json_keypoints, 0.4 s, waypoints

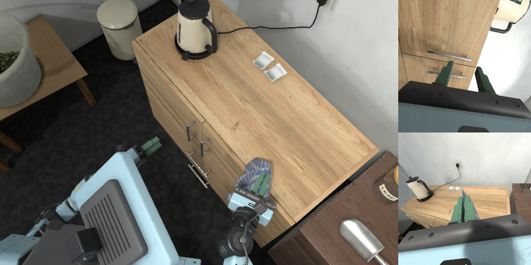R 418 -446 813, 91 -33 -24, -34 -94 1, 4. L 634 -61 428, 71 -71 4, -2 3 100, 50. Camera 121 -319 1767, 39 7 -92, 12 -99 -2
{"right": {"points": [308.9, -406.7, 842.1, 422.4, -435.4, 813.4, 414.4, -457.6, 813.5]}, "left": {"points": [549.6, 24.3, 423.3, 633.5, -59.7, 462.5, 635.2, -61.5, 392.5]}}

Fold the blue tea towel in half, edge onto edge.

{"right": {"points": [308.2, -413.3, 841.4, 422.6, -439.7, 813.3, 414.2, -463.8, 813.4]}, "left": {"points": [549.5, 24.2, 423.6, 633.3, -59.8, 462.9, 635.1, -61.6, 392.8]}}
